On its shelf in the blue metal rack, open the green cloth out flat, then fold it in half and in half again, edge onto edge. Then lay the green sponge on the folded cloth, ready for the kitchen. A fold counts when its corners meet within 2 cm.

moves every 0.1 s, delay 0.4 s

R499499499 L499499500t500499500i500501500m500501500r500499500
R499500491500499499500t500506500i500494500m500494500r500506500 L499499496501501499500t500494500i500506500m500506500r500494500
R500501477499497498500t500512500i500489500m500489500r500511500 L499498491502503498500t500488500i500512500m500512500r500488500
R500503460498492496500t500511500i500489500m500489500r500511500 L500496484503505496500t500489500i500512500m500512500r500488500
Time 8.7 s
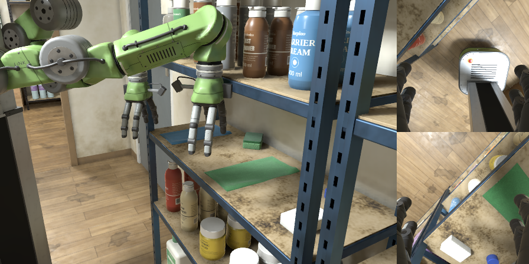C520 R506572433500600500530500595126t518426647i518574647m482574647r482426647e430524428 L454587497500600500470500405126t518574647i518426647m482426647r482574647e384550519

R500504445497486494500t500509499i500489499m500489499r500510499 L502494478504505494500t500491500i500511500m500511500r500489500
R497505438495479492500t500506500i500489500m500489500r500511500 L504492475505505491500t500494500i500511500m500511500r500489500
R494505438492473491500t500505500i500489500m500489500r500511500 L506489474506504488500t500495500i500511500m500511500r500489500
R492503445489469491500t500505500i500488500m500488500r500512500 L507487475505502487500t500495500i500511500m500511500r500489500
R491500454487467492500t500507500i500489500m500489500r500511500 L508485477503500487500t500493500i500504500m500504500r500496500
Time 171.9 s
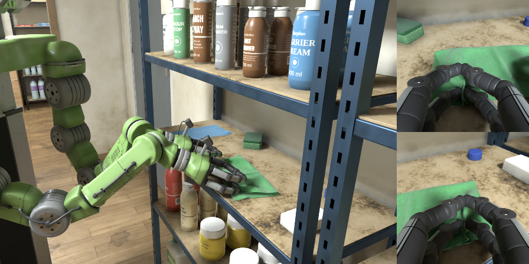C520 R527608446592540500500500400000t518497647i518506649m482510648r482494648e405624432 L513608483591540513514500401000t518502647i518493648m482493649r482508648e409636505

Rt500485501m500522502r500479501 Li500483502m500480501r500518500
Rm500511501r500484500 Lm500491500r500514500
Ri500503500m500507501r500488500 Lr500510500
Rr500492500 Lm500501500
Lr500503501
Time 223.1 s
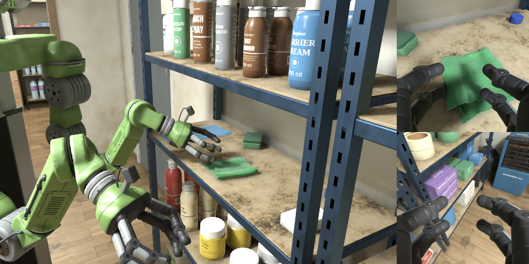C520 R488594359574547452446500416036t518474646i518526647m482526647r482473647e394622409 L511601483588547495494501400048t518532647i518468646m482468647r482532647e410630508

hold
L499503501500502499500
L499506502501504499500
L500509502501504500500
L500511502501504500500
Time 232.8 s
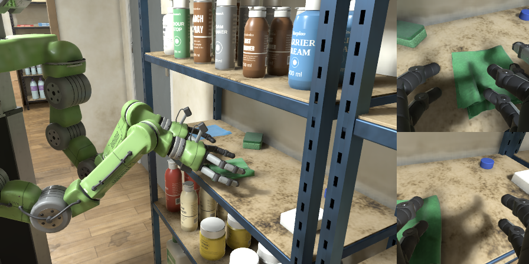C520 R522601453592539507511493401099t518442647i518557647m482557647r482442647e403622434 L510602489587549506505503400071t518544647i518457647m482458647r482543647e410629508

R481503517501496498500 L504501518t500507500
R481503517501496499500 L504501518500501501500t500504500
R482503516501497499500 L503501517500502502500
R486503512501497499500 L502500513
R491502508501498499500 L501500508
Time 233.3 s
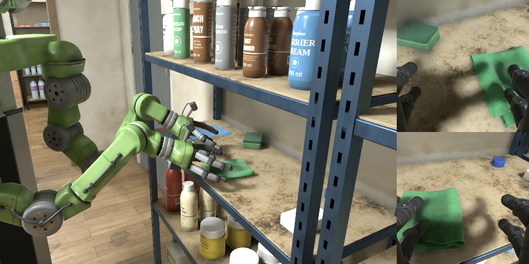C520 R513603460592536513517494402099t518442647i518557647m482557647r482442647e396626434 L513602501585553503501504400122t518568647i518430647m482431647r482570647e412629512

R495500504 L500500504
hold
hold
hold
hold
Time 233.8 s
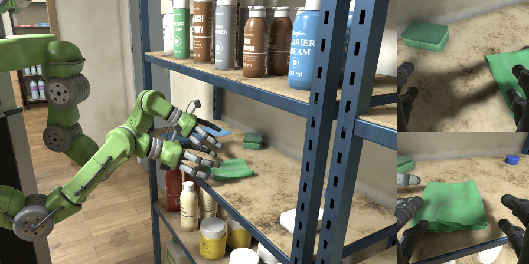C520 R506604468592534518521495402099t518442647i518557647m482557647r482442647e391628434 L515603508584554501499504400126t518571647i518430647m482430647r482570647e413628514

hold
L499499499
L499499498
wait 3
R499503499 L498502499
R498508499 L497506498
R498509499 L497508498
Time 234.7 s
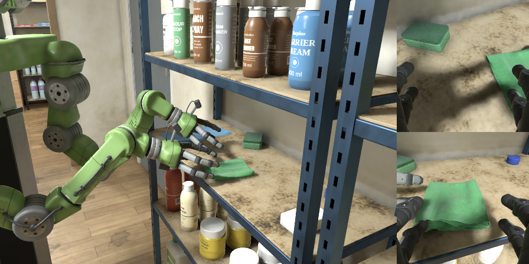C520 R506604468592534518521496402099t518442647i518557647m482557647r482442647e391628434 L515603508584554501499504400126t518571647i518430647m482430647r482570647e413628514

R499508500 L498508499
R499507500 L499508500
R499505500 L499506500
L497503499
Rr500499499 L496501498
L496500498
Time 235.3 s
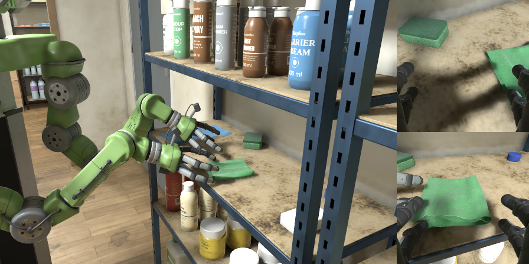C520 R506608467592534518521496402099t518442647i518557647m482557647r482442647e389630434 L514607507584554501499504400126t518571647i518430647m482430647r482570647e410630514

L495500498
L495500498
Rr500498500 L496500498
L497500499r500500499
hold
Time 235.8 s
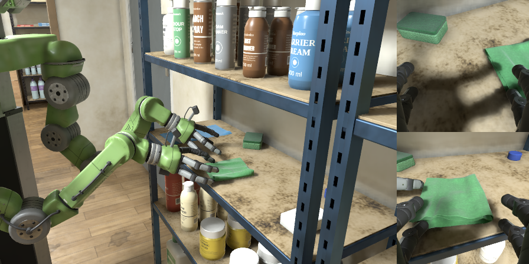C520 R506608467592534519521497402099t518442647i518557647m482557647r482443646e389630433 L513608507584554501499504400126t518571647i518430647m482430647r482571647e408631514

hold
hold
L502500500
L504500501
L504500501r500500501
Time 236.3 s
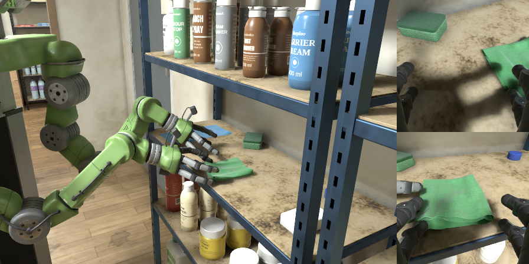C520 R506608467592534519521497402099t518442647i518557647m482557647r482442646e389630433 L511608506584554501499504400126t518571647i518430647m482430647r482570646e408631514

L504499501501500500500
L503496501r500499501
L500493501r500498501
Rr500498500 L495492501
L491494502500500500500
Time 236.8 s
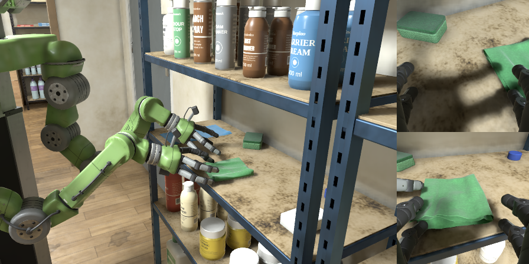C520 R506608467592534519521497402099t518442647i518557647m482557647r482442646e389630433 L513608506584554501499504400126t518571647i518430647m482430647r482572646e409631514

L489496502
L491497502
L495498501
L498499500
hold
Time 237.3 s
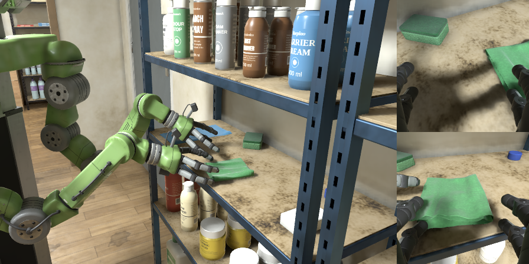C520 R506608467592534519521497402099t518442647i518557647m482557647r482442647e389630433 L511606507584555501499504400126t518571647i518430647m482430647r482570647e409630514

hold
L499502499
L498504499
L498506499
L499506499
L499505499
L499503499
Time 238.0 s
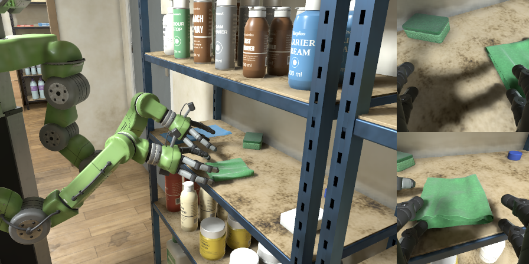C520 R506608467592534519521497402099t518442647i518557647m482557647r482442647e389630433 L509606507584555501499504400126t518571647i518430647m482430647r482570647e407630514

hold
hold
L498501499500500500500
L497501499r500501499
L496501498
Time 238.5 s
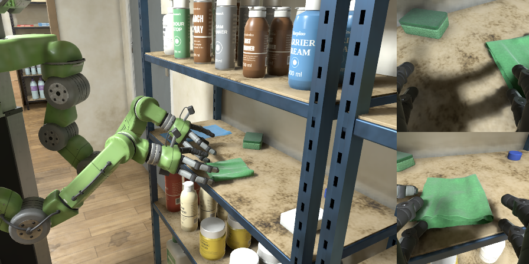C520 R506608467592534519521497402099t518442647i518557647m482557647r482442647e389630433 L509608507584554501499504400126t518571647i518430647m482430647r482570647e406631515

L495500498
L495500498
L496500498r500501500
Lr500501500
hold
hold
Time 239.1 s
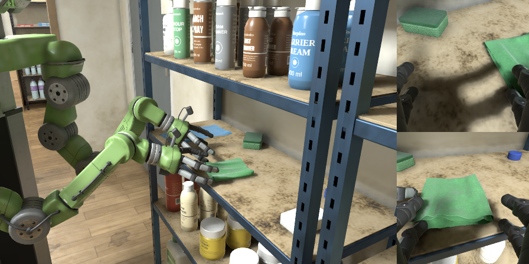C520 R506608467592534519521497402099t518442647i518557647m482557647r482442647e389630433 L507609506584554501499503400126t518571647i518430647m482430647r482570646e404632515

R499500499
R499498498
R499498494499501500500
R499500491
R499502493500501499500r500500501 Lr500501500
R500504497r500501501 L499500499
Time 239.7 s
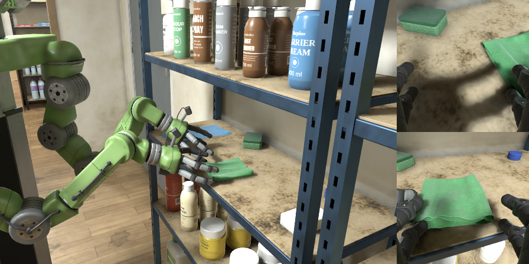C520 R506608467592534519521496402099t518442647i518557647m482557647r482441647e389630433 L507609506584554501499503400126t518571647i518430647m482430647r482570647e404632515

R500504499499501500500r500502501 L498500498
Rr500503501 L497500498
L497500497
Rr500504501 L497500497
Rr500505500 L497500497
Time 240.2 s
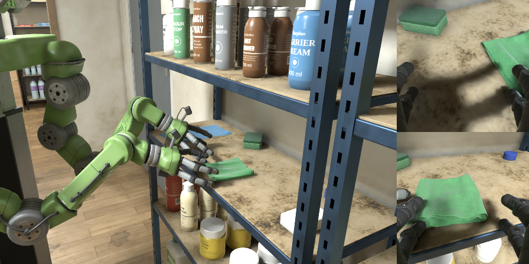C520 R506608465593533518520496402099t518442647i518557647m482557647r482439647e388630433 L507609506584554501499503400126t518571647i518430647m482430647r482571647e404632515

L497500497
Rr500505500
hold
Rr500504501
hold
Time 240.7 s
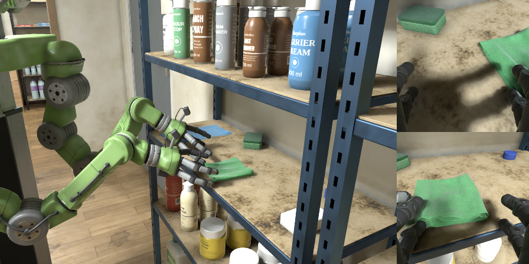C520 R506608465593534517519497402099t518442647i518557647m482557647r482440647e388630433 L505609505584554501499503400126t518571647i518430647m482430647r482571647e403632514

hold
R499501499 L499498499
R499499498 L499496499
R499495495 L499492498500500499500
R500490490499502500500r500503500 L499488496r500499500
R501487482500504501500r500501500 L498487493499499498500
R502487474501505502500r500498500 L498488489499498497500
R503488470501505502500 L497490487499497497500
